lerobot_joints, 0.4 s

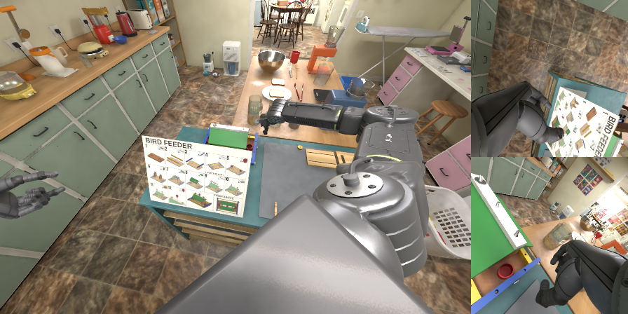R joints 45 78 -64 96 46 -50 62, 511 -485 161, 0 0 -100, 89 -46 0, 19, tips 14 17 91, 14 62 92, 5 37 62, -8 34 55, -18 33 48. L joints 117 66 -118 108 117 -59 135, 504 201 355, 22 -89 -40, 2 -41 91, 25, tips 13 -13 105, 13 -66 106, 6 -37 62, -8 -34 56, -18 -33 50. Torso joints 881. Base. Head -35 52. Camera 115 -44 684, 50 -35 -79, -57 -82 0
{"right_j1.pos": 45.2, "right_j2.pos": 78.0, "right_j3.pos": -63.7, "right_j4.pos": 95.8, "right_j5.pos": 45.5, "right_j6.pos": -50.3, "right_j7.pos": 61.5, "right_grip.pos": 24, "right_thumb_x.pos": 13.8, "right_thumb_y.pos": 17.5, "right_thumb_z.pos": 90.7, "right_index_x.pos": 13.7, "right_index_y.pos": 61.6, "right_index_z.pos": 91.5, "right_middle_x.pos": 5.3, "right_middle_y.pos": 36.5, "right_middle_z.pos": 62.2, "right_ring_x.pos": -8.4, "right_ring_y.pos": 33.9, "right_ring_z.pos": 55.1, "right_little_x.pos": -18.3, "right_little_y.pos": 33.4, "right_little_z.pos": 47.7, "left_j1.pos": 117.4, "left_j2.pos": 65.6, "left_j3.pos": -117.6, "left_j4.pos": 108.3, "left_j5.pos": 116.8, "left_j6.pos": -59.4, "left_j7.pos": 134.9, "left_grip.pos": 31, "left_thumb_x.pos": 12.9, "left_thumb_y.pos": -13.1, "left_thumb_z.pos": 104.5, "left_index_x.pos": 12.9, "left_index_y.pos": -65.5, "left_index_z.pos": 105.7, "left_middle_x.pos": 5.5, "left_middle_y.pos": -36.5, "left_middle_z.pos": 62.4, "left_ring_x.pos": -8.4, "left_ring_y.pos": -33.9, "left_ring_z.pos": 55.6, "left_little_x.pos": -17.7, "left_little_y.pos": -33.2, "left_little_z.pos": 49.8, "t1.pos": 881.3, "forward.pos": 0.0, "left.pos": 0.0, "turn_left.pos": 0.0, "pan.pos": -35.0, "tilt.pos": 51.9}

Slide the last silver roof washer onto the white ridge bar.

{"right_j1.pos": 40.5, "right_j2.pos": 75.8, "right_j3.pos": -65.4, "right_j4.pos": 90.2, "right_j5.pos": 42.4, "right_j6.pos": -42.5, "right_j7.pos": 62.5, "right_grip.pos": 24, "right_thumb_x.pos": 13.8, "right_thumb_y.pos": 16.9, "right_thumb_z.pos": 90.8, "right_index_x.pos": 13.4, "right_index_y.pos": 61.8, "right_index_z.pos": 91.4, "right_middle_x.pos": 5.3, "right_middle_y.pos": 36.4, "right_middle_z.pos": 62.6, "right_ring_x.pos": -8.4, "right_ring_y.pos": 34.3, "right_ring_z.pos": 55.4, "right_little_x.pos": -18.3, "right_little_y.pos": 33.4, "right_little_z.pos": 48.7, "left_j1.pos": 117.4, "left_j2.pos": 65.5, "left_j3.pos": -117.6, "left_j4.pos": 108.2, "left_j5.pos": 116.8, "left_j6.pos": -59.3, "left_j7.pos": 134.9, "left_grip.pos": 32, "left_thumb_x.pos": 13.0, "left_thumb_y.pos": -13.0, "left_thumb_z.pos": 104.5, "left_index_x.pos": 12.9, "left_index_y.pos": -65.6, "left_index_z.pos": 105.7, "left_middle_x.pos": 5.5, "left_middle_y.pos": -36.5, "left_middle_z.pos": 62.5, "left_ring_x.pos": -8.4, "left_ring_y.pos": -33.8, "left_ring_z.pos": 55.0, "left_little_x.pos": -17.5, "left_little_y.pos": -33.2, "left_little_z.pos": 49.9, "t1.pos": 881.3, "forward.pos": -0.1, "left.pos": -0.2, "turn_left.pos": 0.0, "pan.pos": -34.9, "tilt.pos": 51.9}
